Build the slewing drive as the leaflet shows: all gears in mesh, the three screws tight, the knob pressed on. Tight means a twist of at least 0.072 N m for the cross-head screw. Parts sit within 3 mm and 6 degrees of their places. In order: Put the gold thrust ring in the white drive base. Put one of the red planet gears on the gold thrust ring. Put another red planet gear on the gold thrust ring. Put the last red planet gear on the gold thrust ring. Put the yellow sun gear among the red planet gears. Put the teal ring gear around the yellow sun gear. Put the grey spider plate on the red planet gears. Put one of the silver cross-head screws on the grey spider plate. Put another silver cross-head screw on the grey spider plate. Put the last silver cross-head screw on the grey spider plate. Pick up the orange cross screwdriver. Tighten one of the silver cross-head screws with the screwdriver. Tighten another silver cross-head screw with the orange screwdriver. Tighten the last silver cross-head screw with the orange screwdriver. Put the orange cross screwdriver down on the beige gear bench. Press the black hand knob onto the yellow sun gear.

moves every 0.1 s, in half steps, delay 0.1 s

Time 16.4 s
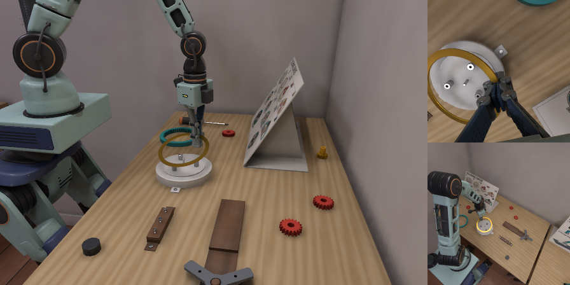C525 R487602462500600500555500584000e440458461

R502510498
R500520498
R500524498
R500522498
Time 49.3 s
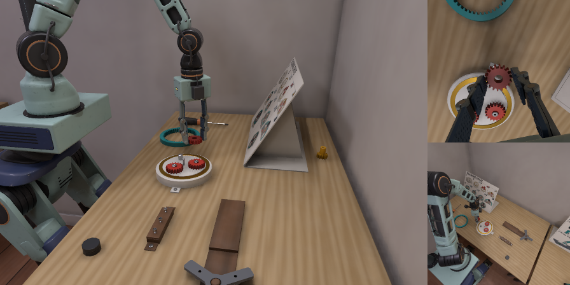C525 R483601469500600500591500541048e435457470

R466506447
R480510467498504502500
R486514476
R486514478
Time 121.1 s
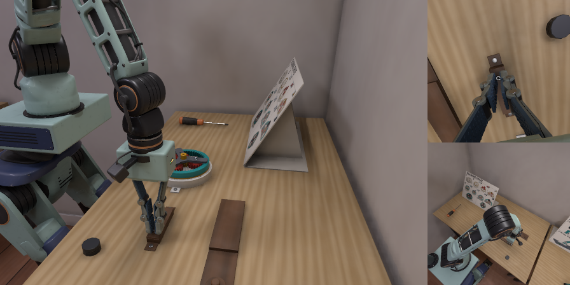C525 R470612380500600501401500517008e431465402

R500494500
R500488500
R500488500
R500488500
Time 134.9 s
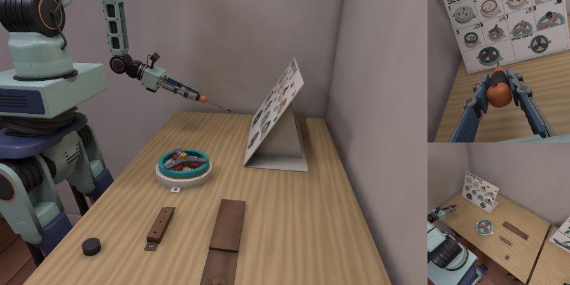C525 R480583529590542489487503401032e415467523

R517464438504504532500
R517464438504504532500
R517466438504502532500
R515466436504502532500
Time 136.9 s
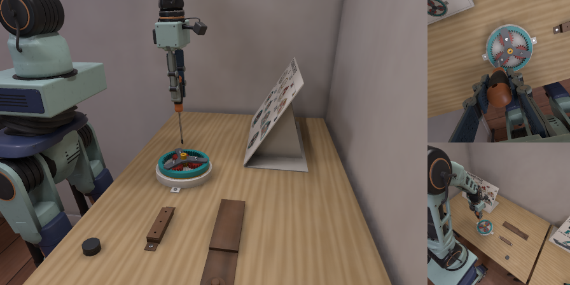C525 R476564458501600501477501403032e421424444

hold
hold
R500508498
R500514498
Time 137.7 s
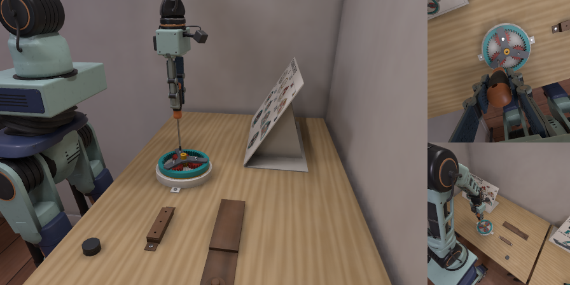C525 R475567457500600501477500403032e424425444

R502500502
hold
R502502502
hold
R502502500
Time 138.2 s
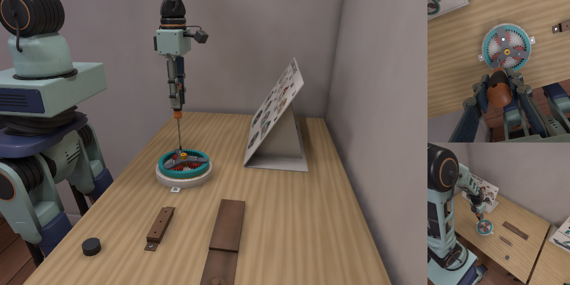C525 R476567457499600501477500403032e425426444

hold
R500502500
hold
R500502500500502498500
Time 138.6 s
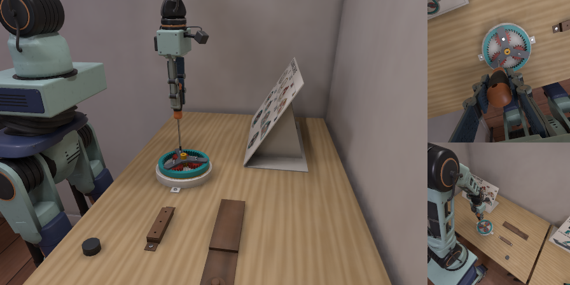C525 R476567457499600501477500403032e425426444

R500502498500516498500
R502504498500534500500
R502504498500562500500
R500504500498588498500
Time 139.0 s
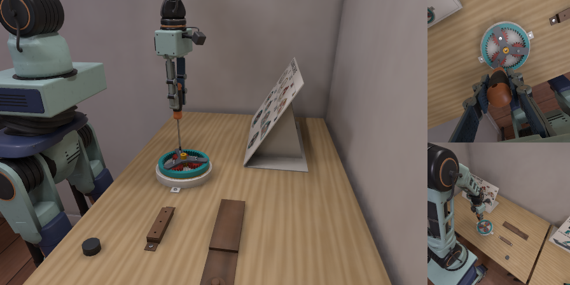C525 R476568457499600501459501409032e425426444

R500500498498600498500
R498500498498600498500
R499500496500600500500
R500500498498600500500
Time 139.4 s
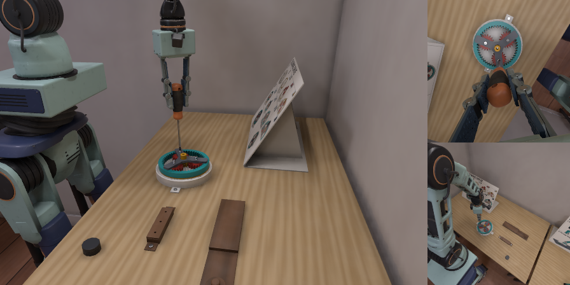C525 R476568457500600501408500461032e425425447

R498500498498600500500
R498500500498594500500
R498500500498558500500
R498500500498520500500
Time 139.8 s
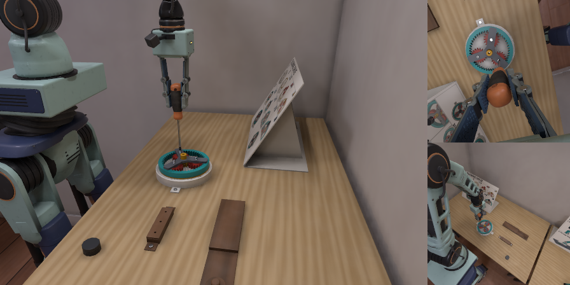C525 R476568456500600501405500530032e424425450

hold
hold
R500500500498514502500
R500502500498534502500
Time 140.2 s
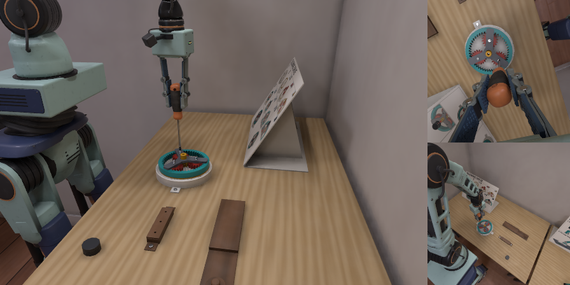C525 R475568456501600501406500535032e424425450

R496502499500564500500
R496502499500588500500
R498502502498598502500
R499502504498600502500e503502526
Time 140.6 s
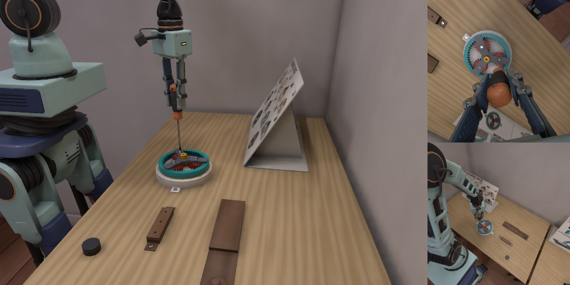C525 R475568455501600501437500578032e423425452

R498502502500600502500
R498502502500602502500
R500502502500600502500
R500502502500600502500
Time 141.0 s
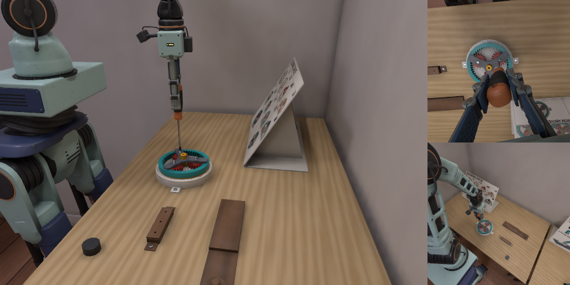C525 R474568456501600500509500600032e423425456

R499502504500600500500
R499502504500602500500
R501502504500600500500
R502502502502602502500
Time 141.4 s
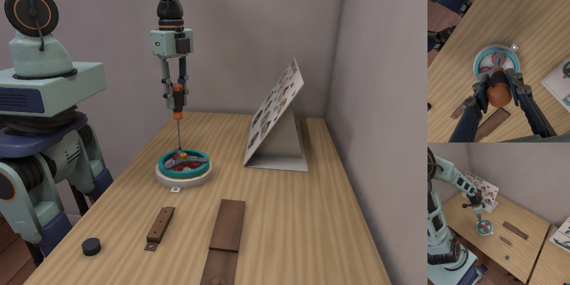C525 R473568457501600499576500566032e423426460

R504502501502600502500
R503502504500600500500e499508529
R502502502500602500500
R504502501500602500500
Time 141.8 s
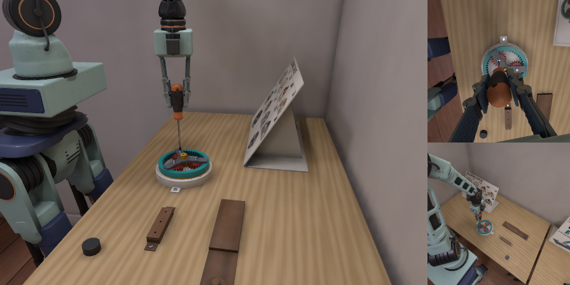C525 R474568457499600499600500495032e423427465

R502502498502600500500
R500502500500592498500
R500502500500558498500
R502502502500520500500
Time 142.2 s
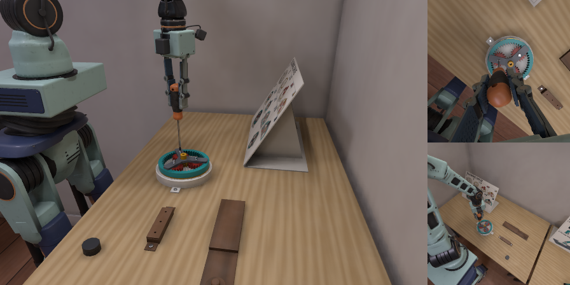C525 R474568458500600500573500432032e423428471

hold
hold
R500502500500538498500
R500502500500576498500e499510531
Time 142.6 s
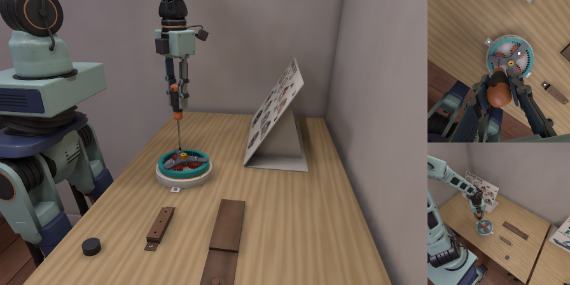C525 R475568458499600500567500426032e423428472

R502502498500588500500
R502502498500590500500
R502502498500588500500
R502502500498578500500
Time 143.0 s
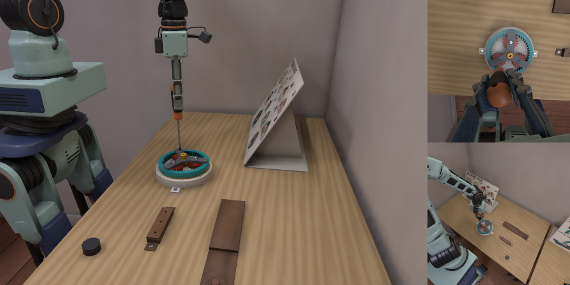C525 R475568457499600501506501400032e423431478

R502502500498548500500
hold
hold
R500496500e493500505
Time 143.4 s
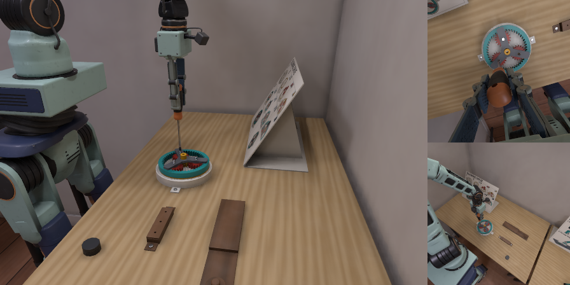C525 R476568457499600501477500403032e423433483

R498490500500492498500e488502510
R498492502500454498500
R500498502500412500500
R500500500500394500500
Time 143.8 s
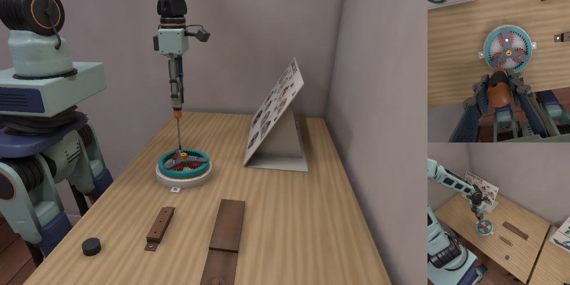C525 R475567458500600500501500400032e421432483

R499498504500392500500
R499498506500392500500
R499498504500392500500
R498500500502392500500
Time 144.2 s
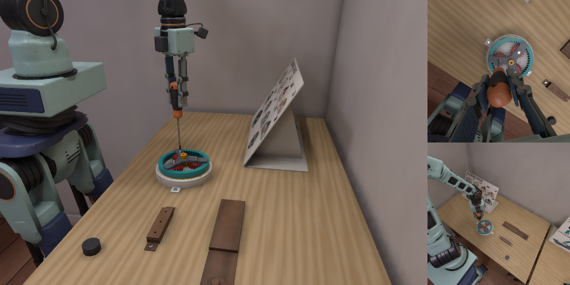C525 R475567458500600499574500433032e421428474

R496500499502392500500
R496500501500392500500
R498498500500392500500
R498498500500392500500
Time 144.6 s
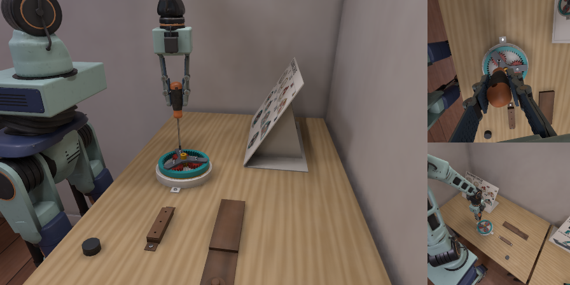C525 R474567458500600500600500510032e422426466

R496500499500392500500
R496500499500392500500
R498500498500392500500
R499500496500392500500
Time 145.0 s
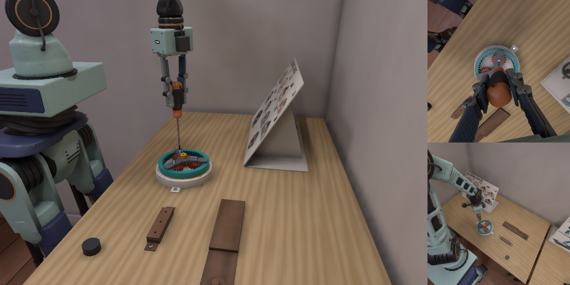C525 R473567457500600500560500580032e422425461

R499500496500390500500
R499498496500390500500
R502498498500392500500
R502500498500392500500
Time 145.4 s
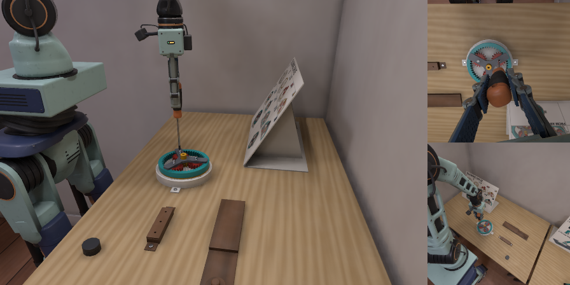C525 R474567456501600500482500598032e422425456

R501500496500390500500
R502500498500390500500
R502500500500392500500e501502494
R504500497500392500500
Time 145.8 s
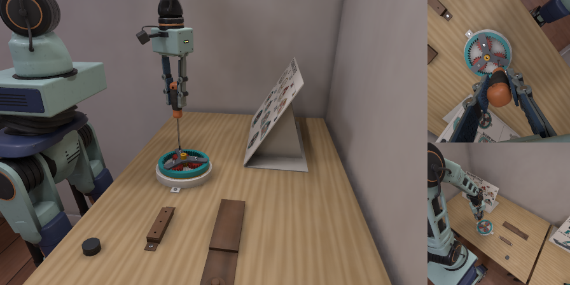C525 R475567455500600501415500553032e423425452

R504498499500390500500
R504498499500390500500
R504500501500392500500
R500500502500392498500
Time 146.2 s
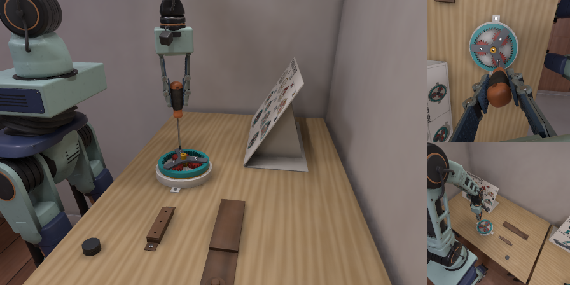C525 R476567456499600500404500473032e423425450

R500500500502392498500
R502500500502392500500
R502500502500398500500
R503500504500432500500
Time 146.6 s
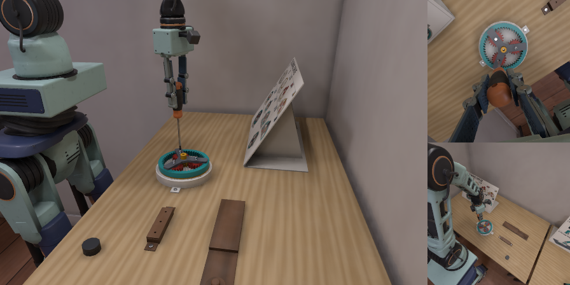C525 R476567457500600501455501411032e424425447

R500500502500468500500
hold
R500500500500498500500
hold
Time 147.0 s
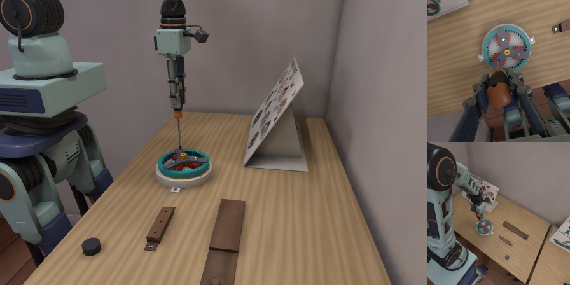C525 R476567457500600501477500403032e424425445

hold
R500502500
R498506500
R498508500
R498508500500508500500
R500506500500544500500
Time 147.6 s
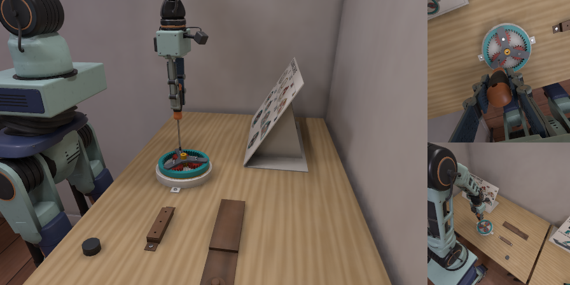C525 R476568457499600501477500403032e425426445

R500504498500586500500
R498504498500604500500
R497504496500608500500
R495504497500608500500e500500522
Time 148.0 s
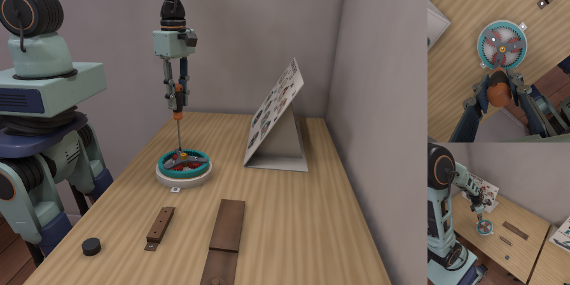C525 R476568457500600501430500428032e425426447

R496506499500608500500
R494504501498610500500
R498504502498608502500
R496504501500608502500
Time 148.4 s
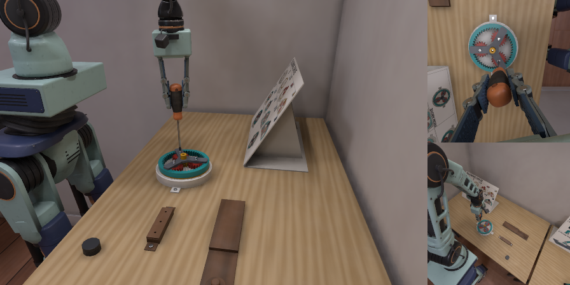C525 R475568456501600501400501501032e424425452

R496504501500602502500
R498504500500570502500
R498504500500534502500
hold
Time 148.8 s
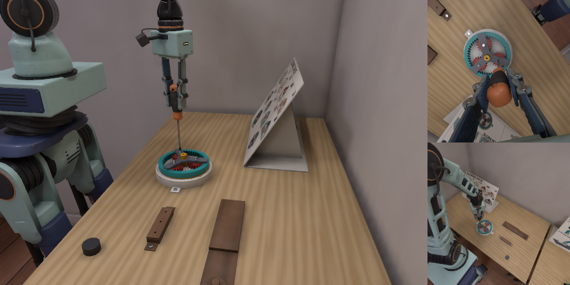C525 R475568456501600500424500564032e424425454

R498504498
hold
hold
R498504500500526502500
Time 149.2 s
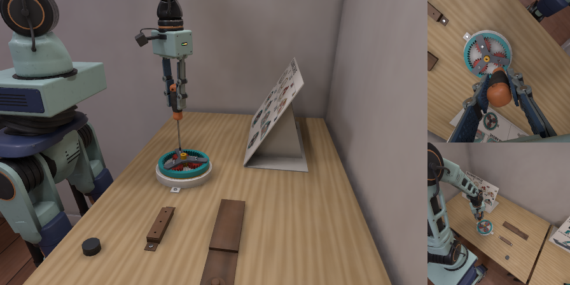C525 R475568455501600501427500568032e424425454

R498506500500554502500
R498506502498562502500
R498504502498558502500
R496506501500542500500
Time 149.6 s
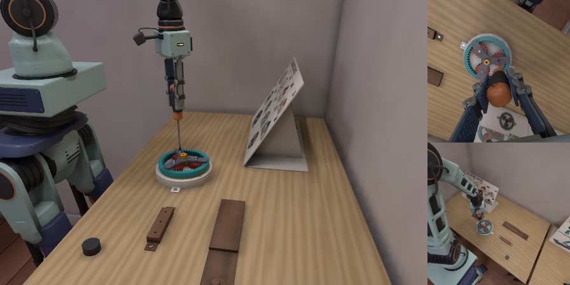C525 R475568455501600500452500588032e424425456

R496506501500524500500
R498504500500510502500
hold
hold
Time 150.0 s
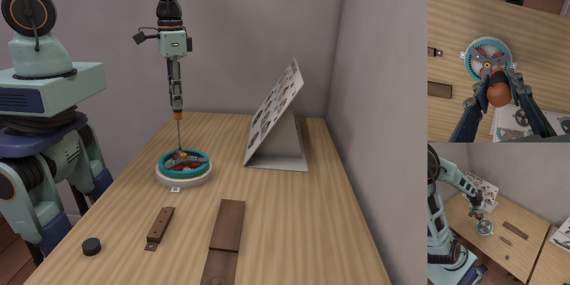C525 R474568456501600500471500596032e423425457

hold
R498504500500546502500
R498504502500592502500e500506524
R498504502500610502500
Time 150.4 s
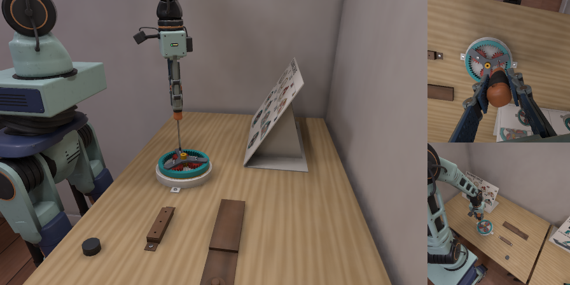C525 R474568456501600500484500599032e423425457

R499504504500610502500
R501504504500610502500
R501504504500610502500
R499504504500610500500
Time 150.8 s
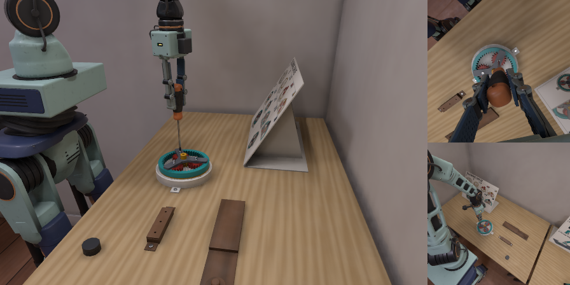C525 R474568456501600500562500579032e423426463

R501504504500604500500
R502504500502570502500
R500504500502534502500
R498504500
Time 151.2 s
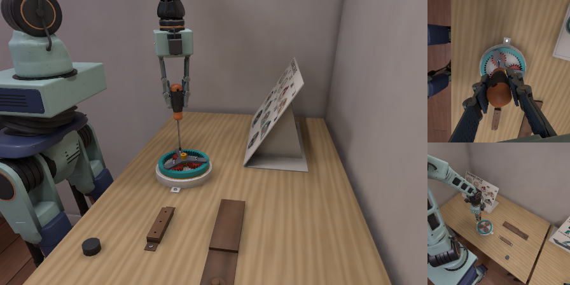C525 R474568457500600499598500520032e423427467

hold
hold
R498504502500544500500e504506522
R500504502500586500500
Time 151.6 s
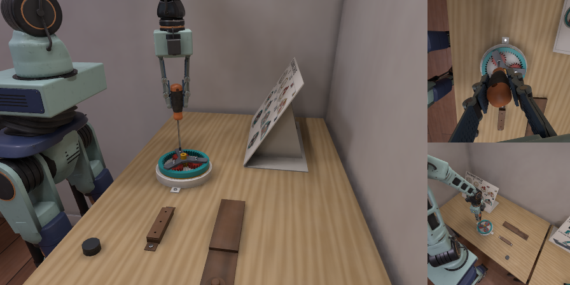C525 R474568457500600499599500516032e422427468

R504504501500600502500
R504504497502600502500
R502504500500600500500
R500504498500602500500
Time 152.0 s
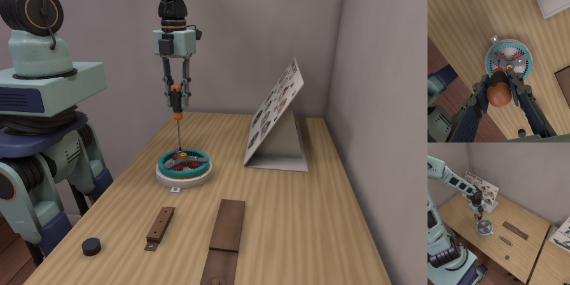C525 R474568458499600500586501449032e423429474

R500504498500602500500
R500504498500602500500e497524549
R498504502498600500500
R498504502498596500500
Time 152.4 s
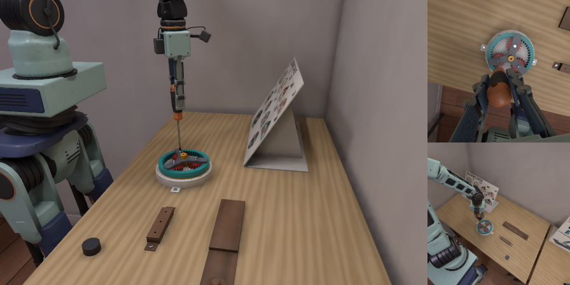C525 R475568457500600501527501404032e422432483

R498504498500566500500
R501504496502532502500
R502504500500512502500
hold
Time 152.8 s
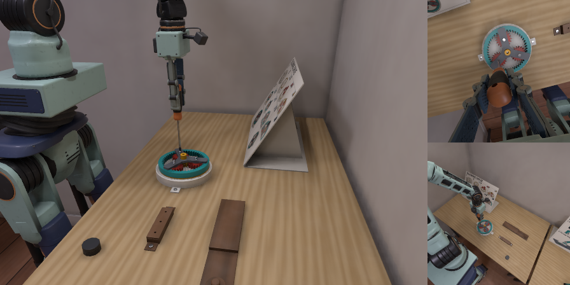C525 R476568457500600501478501402032e422436490

hold
hold
R500496500
R498490500500492500500
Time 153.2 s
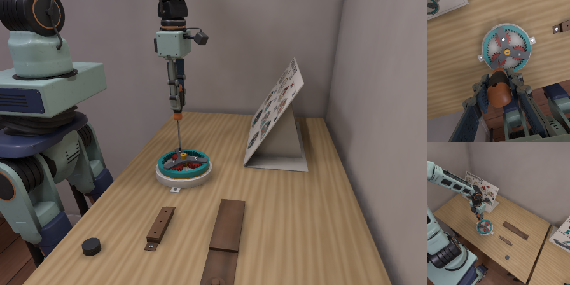C525 R476568457500600500477500403032e422436490

R498490502500454500500
R498496502500414500500
R501500504500394500500
R499500504500392500500
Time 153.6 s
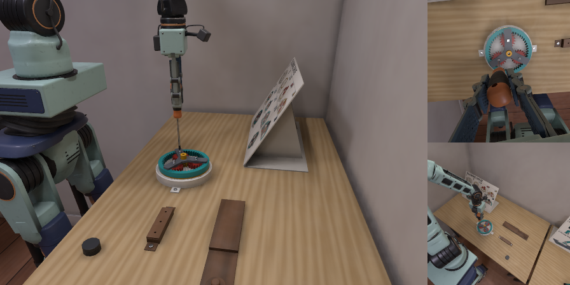C525 R475567458499600500511500401032e421433486

R498498500502392500500
R498498500502392500500
R498500502500392500500
R496500503500392500500
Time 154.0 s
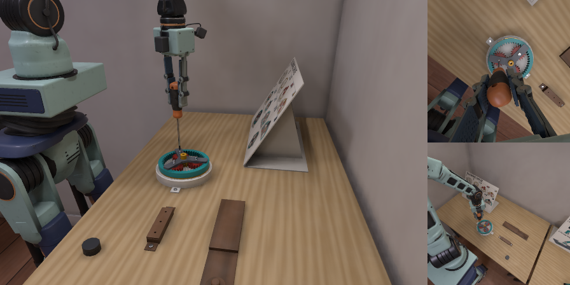C525 R474567458500600500581500441032e421429475

R496500503500392500500
R494498501500390500500
R496498501500390500500
R497500496502392500500
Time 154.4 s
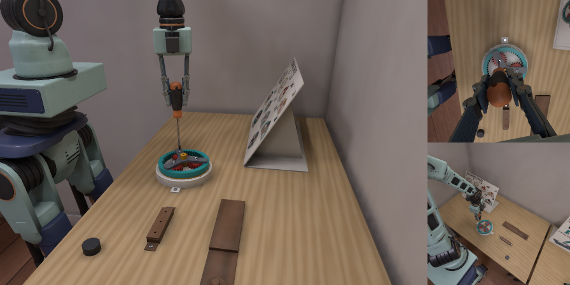C525 R473567458500600499598500520032e421427467

R496500499500392500500
R498500498500390500500
R500500498500390500500
R499500496500392500500
